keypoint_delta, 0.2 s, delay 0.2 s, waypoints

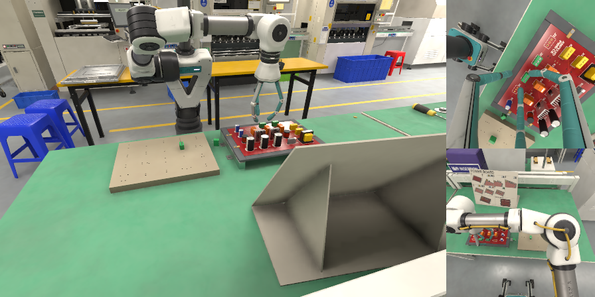R 143 341 781, -2 99 11, 31 11 -94, 43, tips 0 -28 200, 24 14 200, -25 14 200. Base. Camera 398, 0 53 85, 100 0 0

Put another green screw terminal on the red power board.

R463481486465503474536499515t500500500i500500500m499500500 B500500500
